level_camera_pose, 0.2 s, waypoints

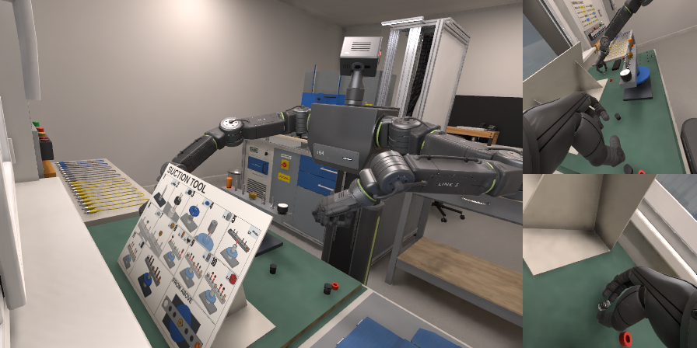R -317 442 803, 0 100 0, -51 0 -86, 22, tips 12 22 104, 20 56 105, 5 57 105, -8 34 56, -18 33 50. L 195 291 614, 5 96 26, 98 0 -22, 17, tips 14 -19 90, 14 -60 92, 5 -37 62, -8 -34 55, -18 -33 50. Base. Camera 1273, 2 27 96, 100 -8 0
R421611451500600500449500414022t500500500i500500500m500500500r500500500l500500500 L549573403505596526598500478017t500500500i500500500m500500500r500500500l500500500 B500500500

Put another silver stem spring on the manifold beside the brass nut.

R421611451500600500449500414012t500505500i500494500m500495500 Lt499500500
